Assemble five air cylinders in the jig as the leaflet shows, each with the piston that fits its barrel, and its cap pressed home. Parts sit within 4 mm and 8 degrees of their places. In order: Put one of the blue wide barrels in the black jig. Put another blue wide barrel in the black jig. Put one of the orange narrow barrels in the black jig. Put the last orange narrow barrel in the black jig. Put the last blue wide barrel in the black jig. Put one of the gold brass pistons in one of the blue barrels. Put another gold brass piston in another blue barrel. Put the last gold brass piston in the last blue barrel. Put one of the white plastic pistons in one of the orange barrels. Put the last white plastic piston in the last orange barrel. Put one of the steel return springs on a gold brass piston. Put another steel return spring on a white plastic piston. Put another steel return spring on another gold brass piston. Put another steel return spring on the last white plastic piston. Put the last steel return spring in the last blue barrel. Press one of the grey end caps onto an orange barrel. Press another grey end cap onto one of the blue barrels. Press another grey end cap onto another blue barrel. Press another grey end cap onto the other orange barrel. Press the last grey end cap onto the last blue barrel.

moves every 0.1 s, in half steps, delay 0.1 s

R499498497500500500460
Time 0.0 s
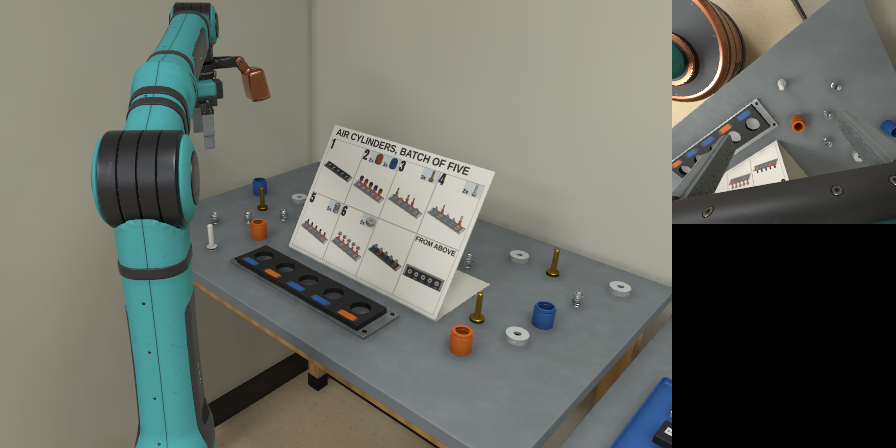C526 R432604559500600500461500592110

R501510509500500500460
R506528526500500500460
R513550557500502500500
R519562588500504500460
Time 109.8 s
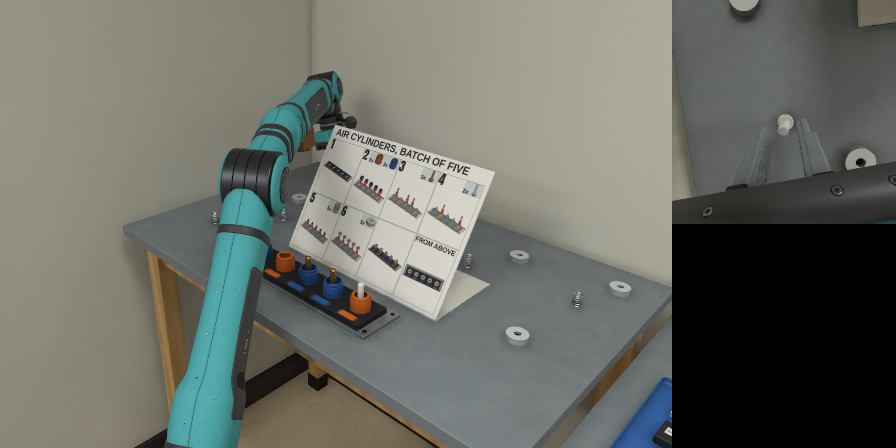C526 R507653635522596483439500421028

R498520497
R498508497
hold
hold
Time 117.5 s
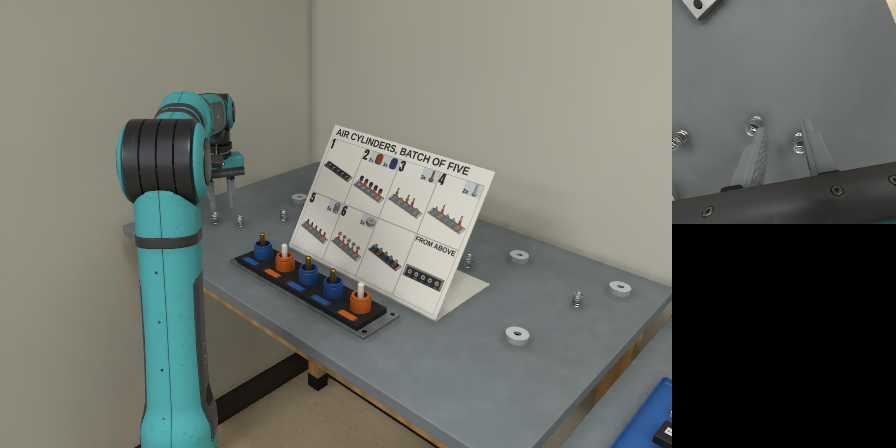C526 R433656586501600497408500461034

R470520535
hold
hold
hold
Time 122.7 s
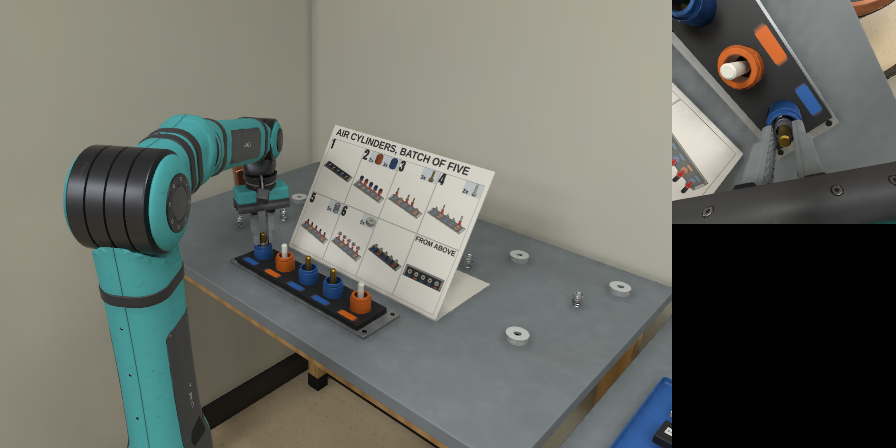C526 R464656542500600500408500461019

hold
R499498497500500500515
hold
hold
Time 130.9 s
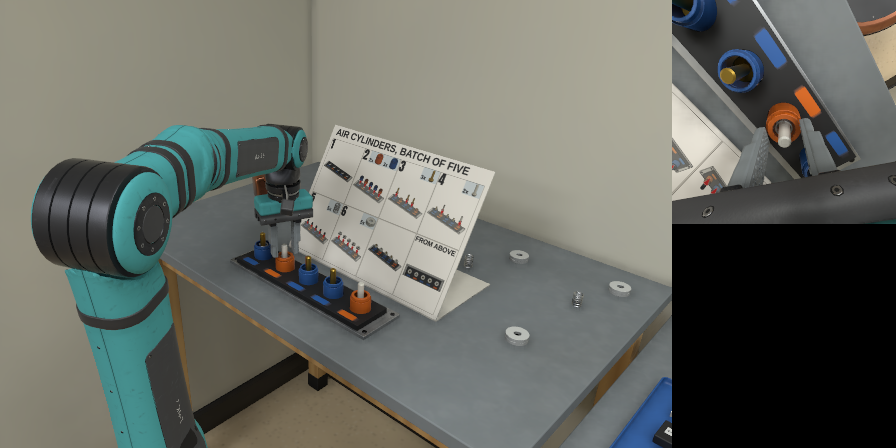C526 R476655529500600500408500461034

R489448526
R482468558
R474484587
R469496611
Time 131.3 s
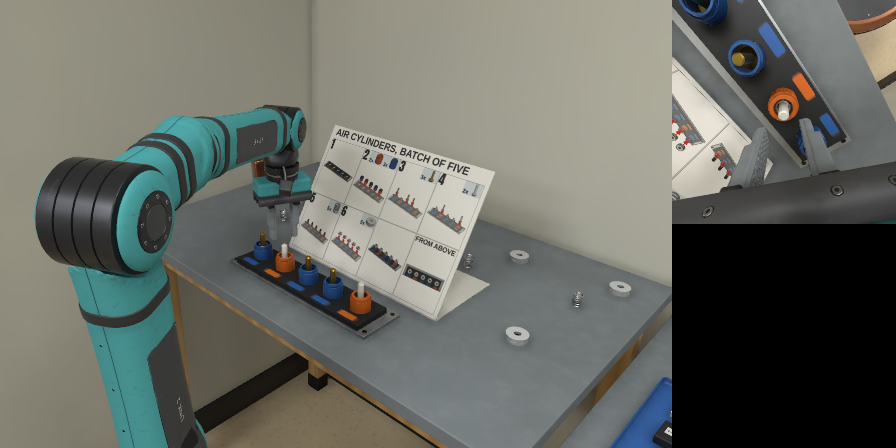C526 R475646533500600500408500461034

R464504622
R463508625500500500500
R464514626
R471518625500500500500
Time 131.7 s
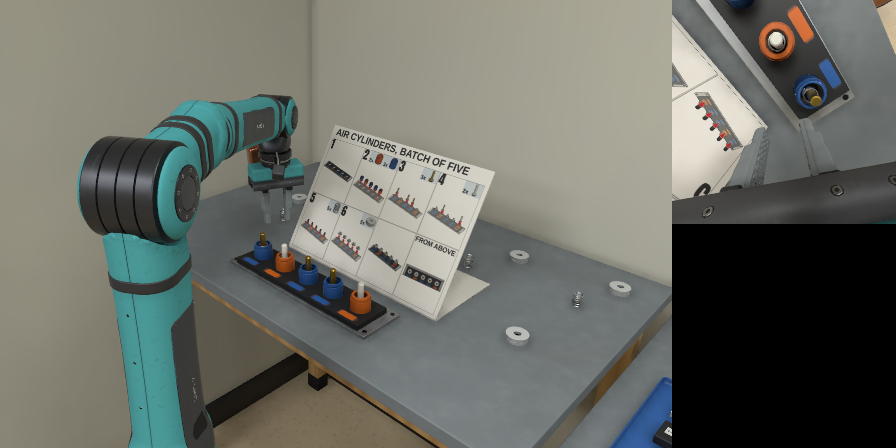C526 R470647553500600499408500461034

R480524624
R494526623
R504530623
R514532621
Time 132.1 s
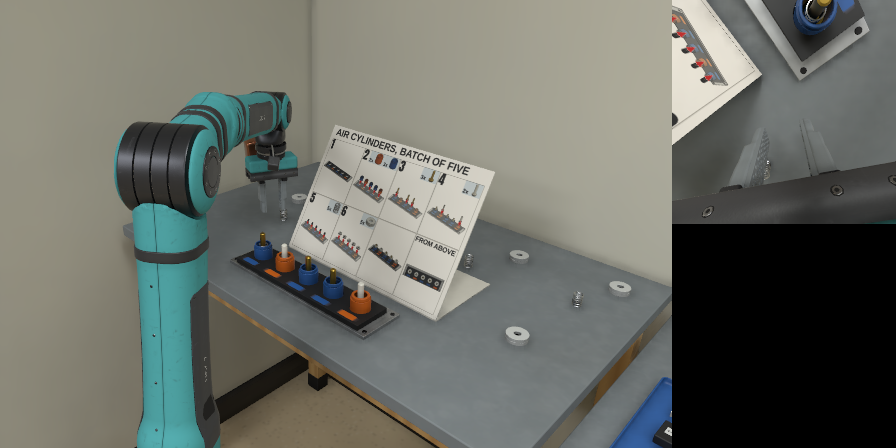C526 R466651574500600499408500461034

R519536614
R520536593
R513532566
R507520535503500499500
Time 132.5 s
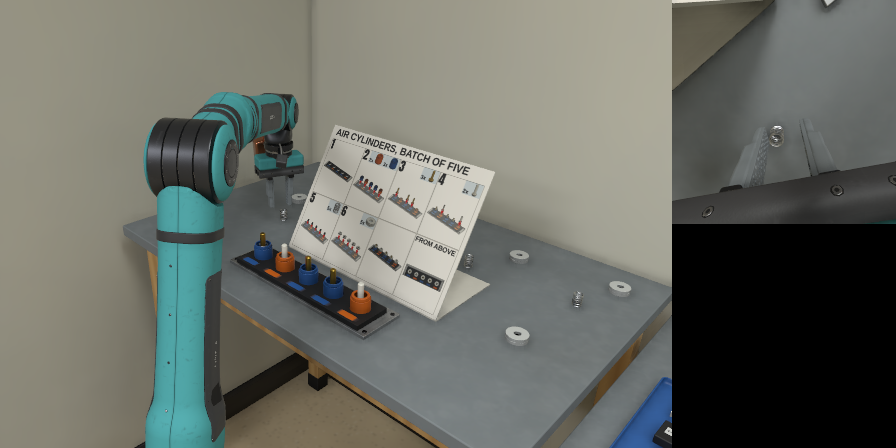C526 R469657594500600499408499461034

R503508514
hold
R499498497502500501500
hold
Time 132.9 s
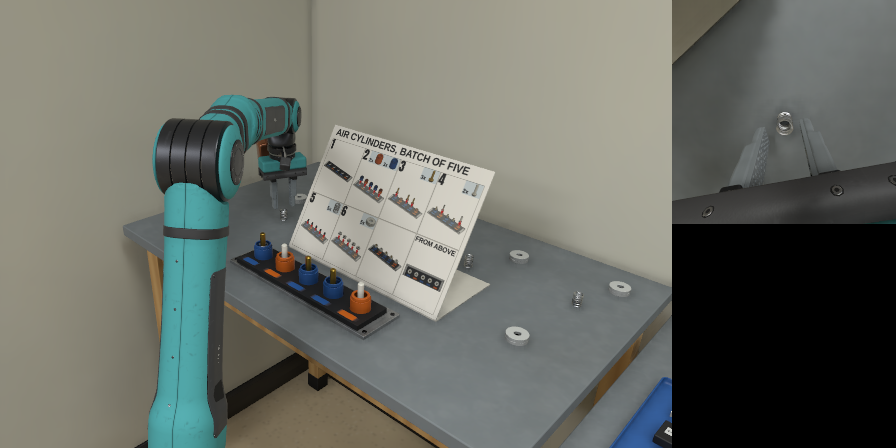C526 R470660599500600500408500461034

hold
R497500501
R497506503
R498516506
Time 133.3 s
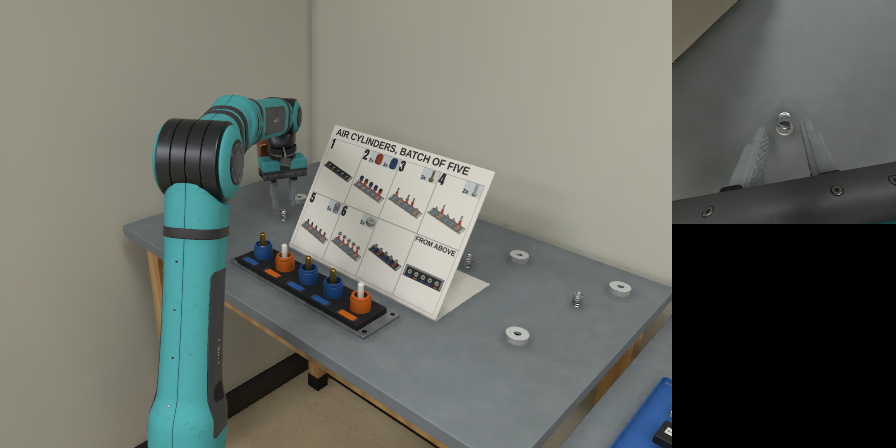C526 R470660599500600500408500461034

R498524504
R499518502
R498510499
hold
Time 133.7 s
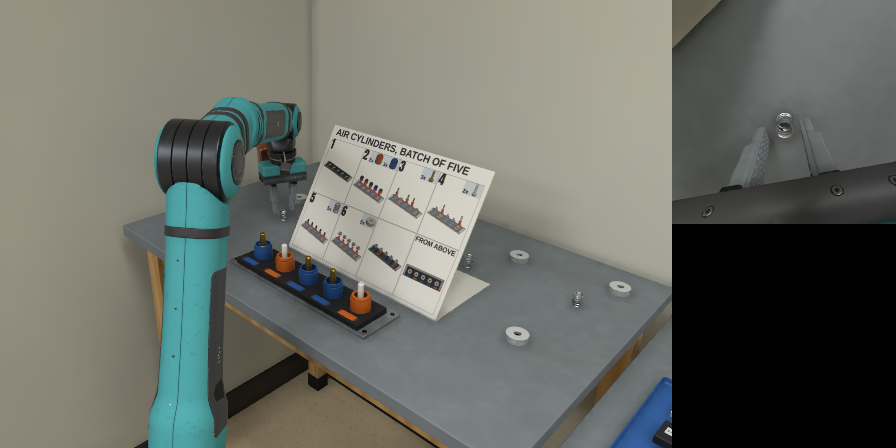C526 R470664600500600500408500461034

R499498497500500500476
hold
hold
hold
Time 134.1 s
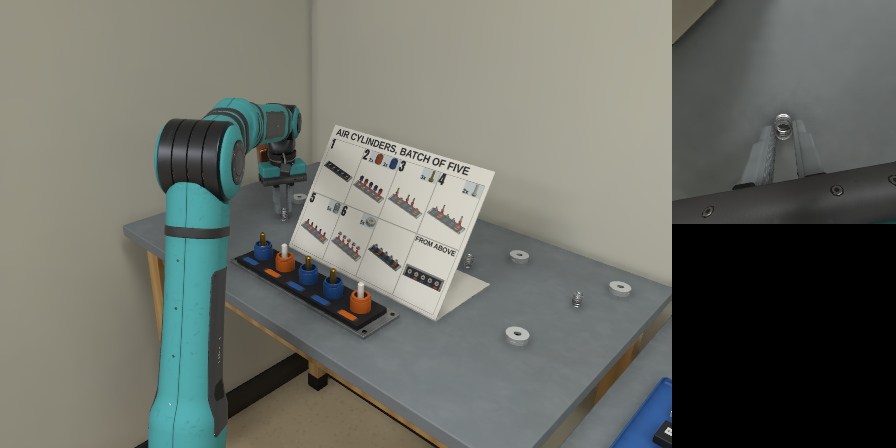C526 R470664600500600500408500461020

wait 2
R498476490
R494458478
R488440445498500499500
R483440411
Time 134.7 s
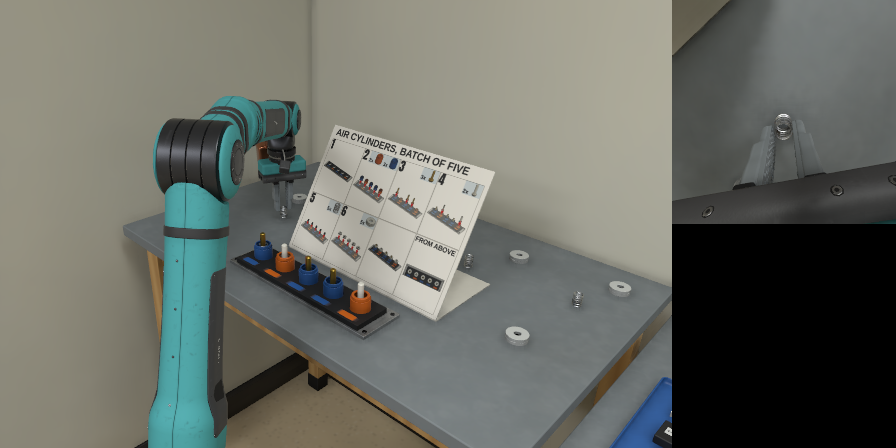C526 R470661598500600500408500461019

R480446383496500498500
R481452369496500498500
R496458364
R514464363
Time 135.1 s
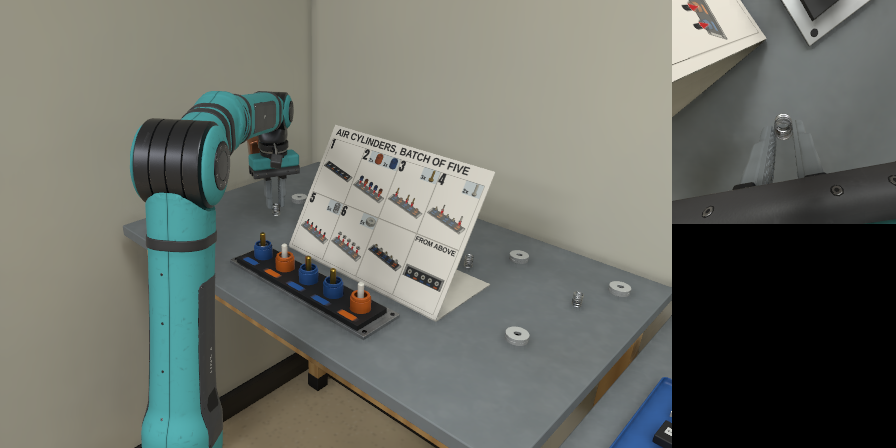C526 R466652580501600498408500461019

R535468365
R547470368
R553472368500500500500
R554474367
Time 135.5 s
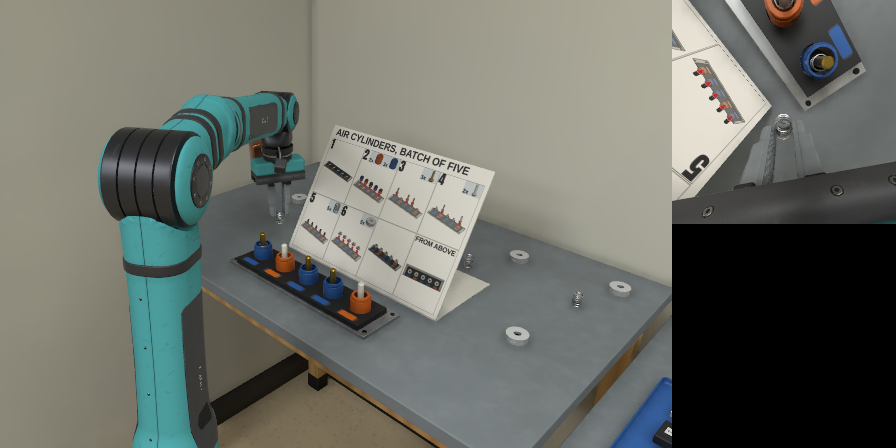C526 R472647557500600498408499461019

R554476367
R556478367503500499500
R556480367
R553484370
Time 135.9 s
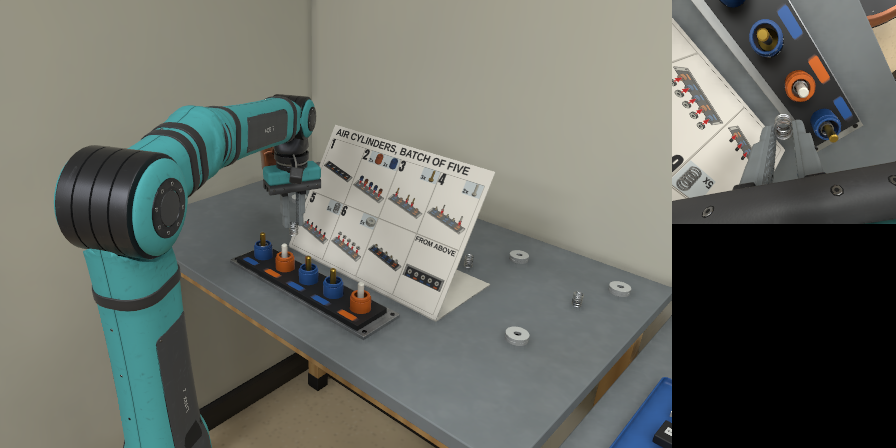C526 R482643535500600499408500461019

R544494390500500500500
R532504418500500500500
R518506453
hold
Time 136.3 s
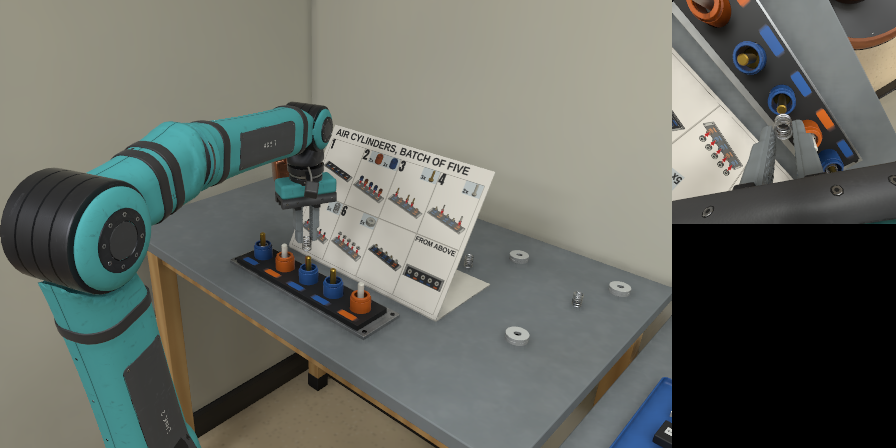C526 R489643518500600500408500461019

hold
hold
hold
hold
R500514500
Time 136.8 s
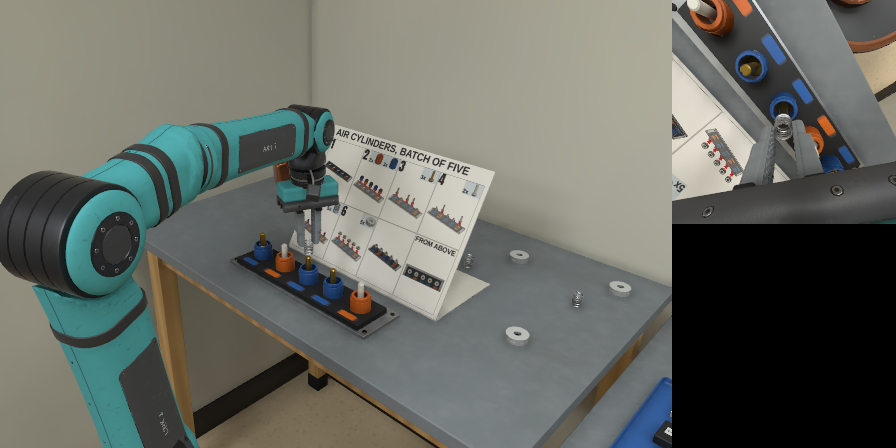C526 R489643516500600500408500461019

R500532500
R500546500
R498550499
R496548498
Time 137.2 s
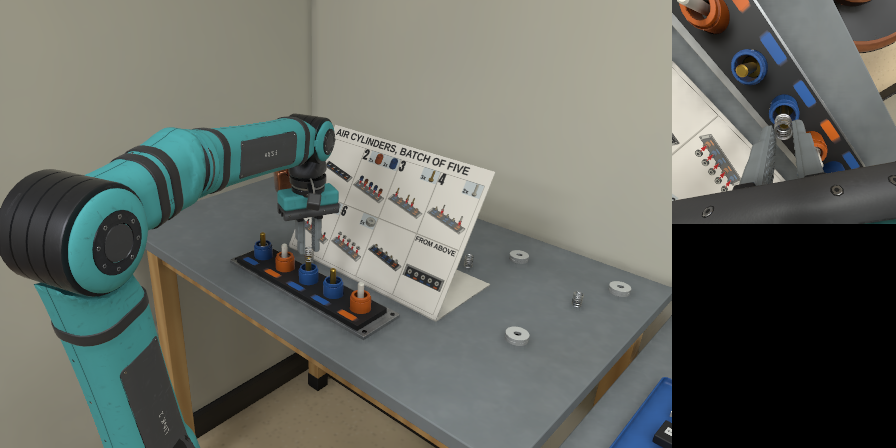C526 R489648517500600500408500461019

R495544496
R497528497
hold
hold
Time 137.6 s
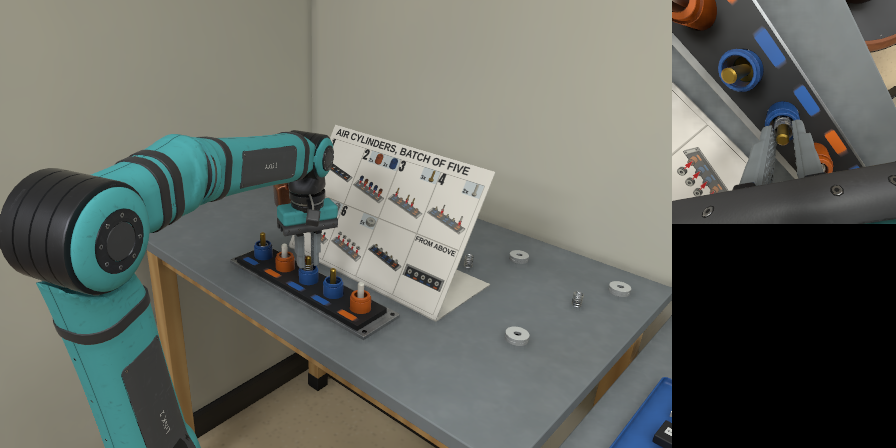C526 R489656516500600500408500461019

R498498499
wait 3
R499498497500500500515
hold
hold
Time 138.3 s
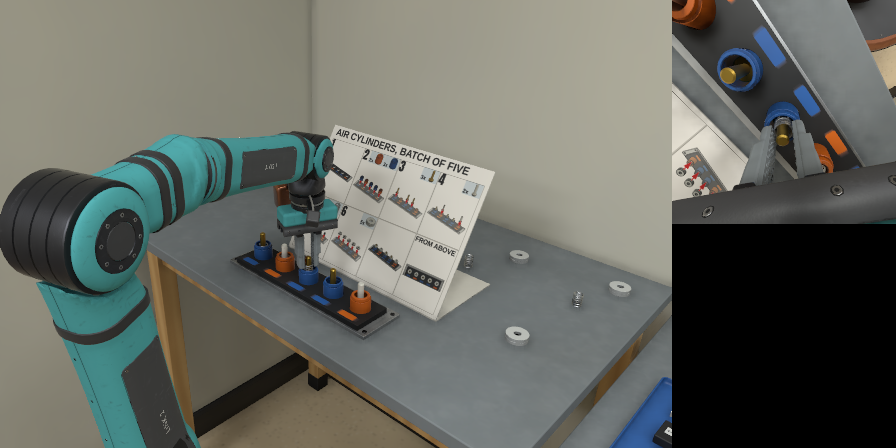C526 R489656516500600500408500461030

hold
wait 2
R498474499
R499450497
R498432499
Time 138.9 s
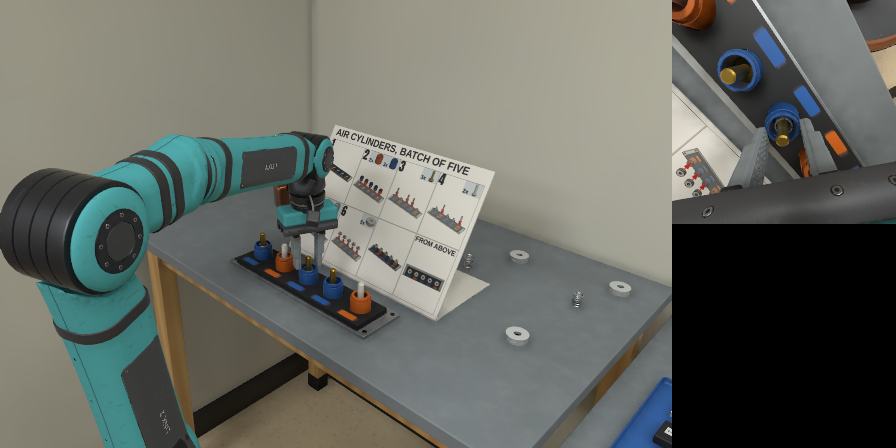C526 R489655516500600500408500461034

R497436497
R498458499
R498478499
hold
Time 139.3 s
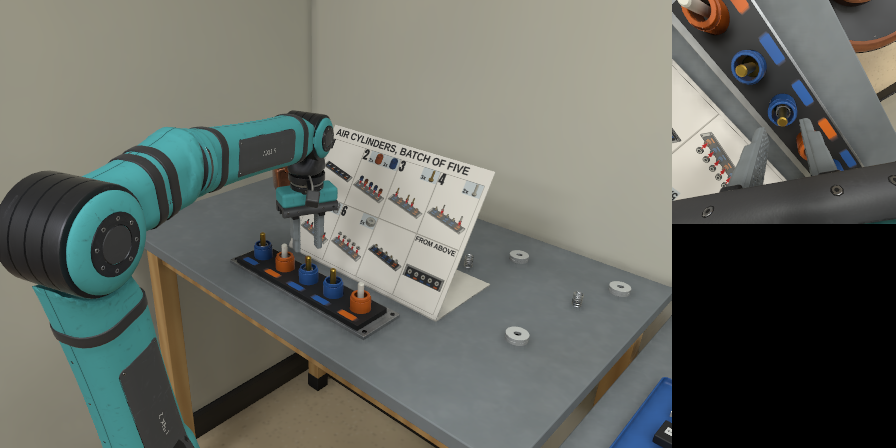C526 R489645516500600500408500461034

hold
hold
hold
B502496500
B504490500
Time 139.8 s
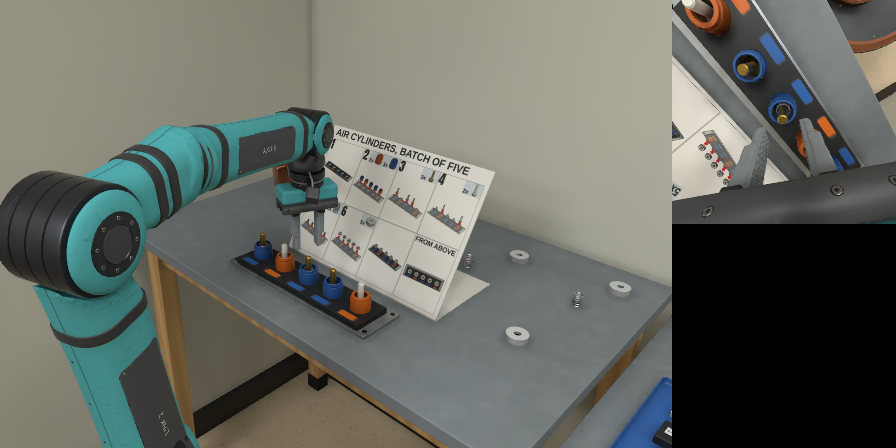C526 R489644516500600500408500461034

B508481500
R500498496 B511473500
B515465500
B518459500
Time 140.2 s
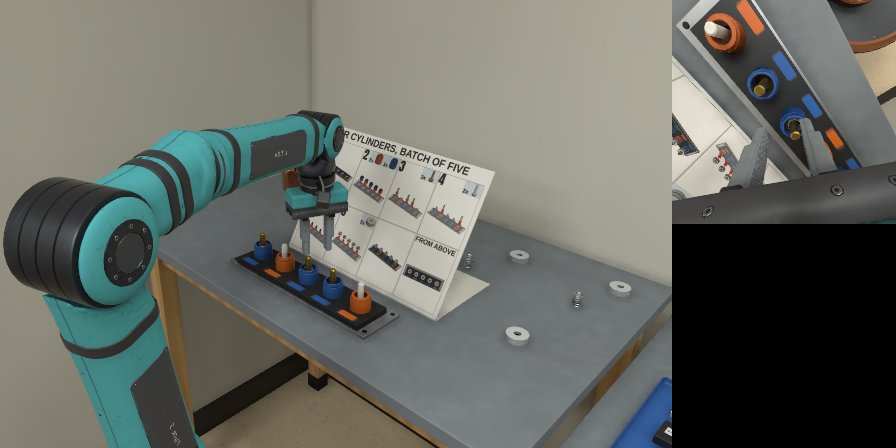C526 R495645510500600500408500461034

B520452500
B523446500
B525441500
B527436500
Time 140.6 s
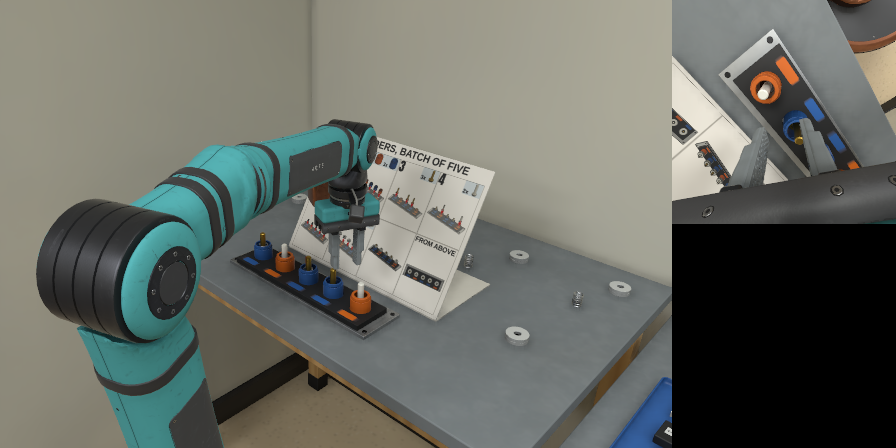C526 R510645495500600500408500461034

B528433500
B529430500
B530429500
B531428500
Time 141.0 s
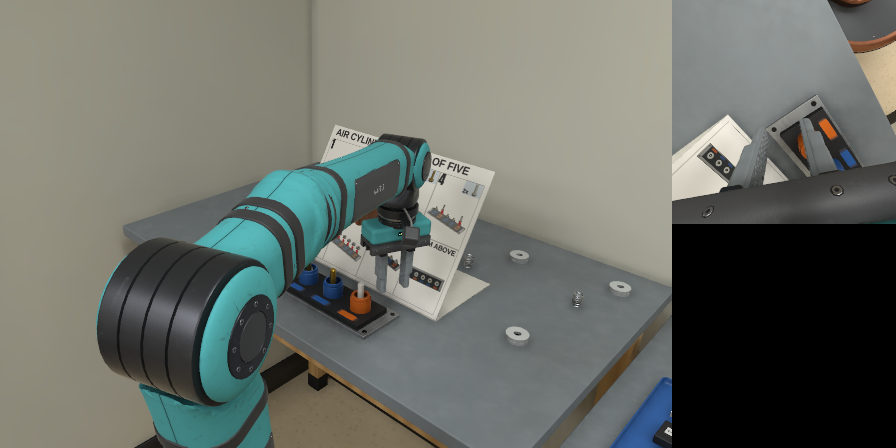C526 R531645475500600500408500461034

B531428500
B530429500
B528432500
B527435500
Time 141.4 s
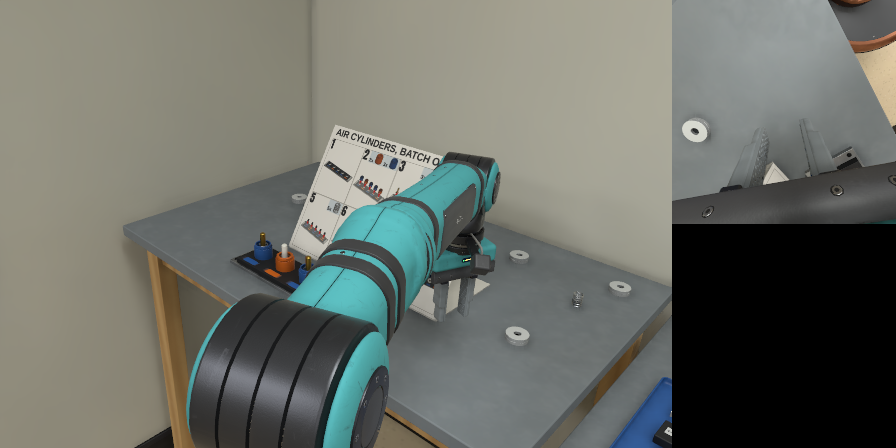C526 R553645454500600500408500461034

B526439500
B524444500
B522449500
B519455500
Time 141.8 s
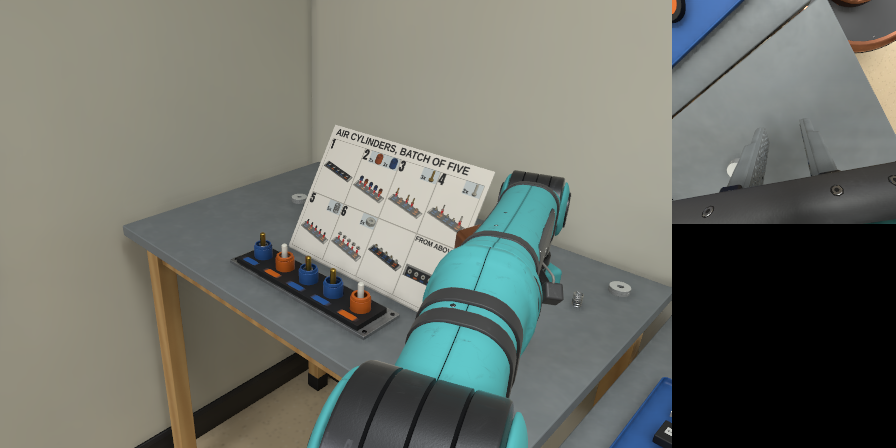C526 R572645436500600500408500461034

B516462500
B512470500
B509478500
B506486500
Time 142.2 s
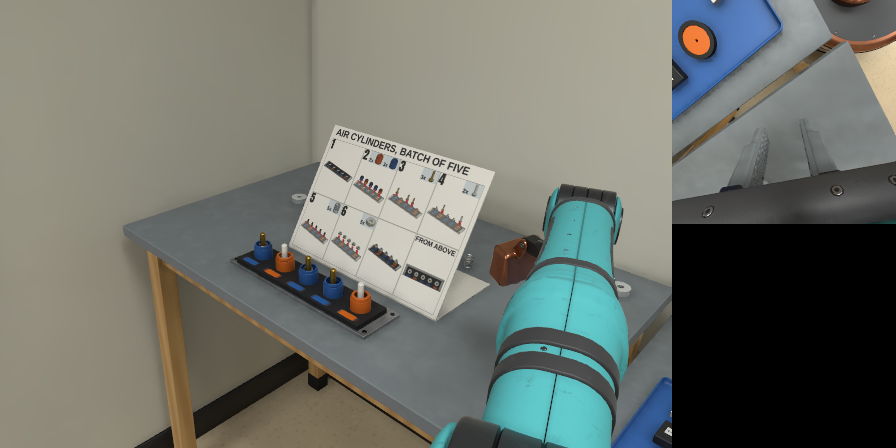C526 R583644425500600500408500461034

hold
hold
hold
hold
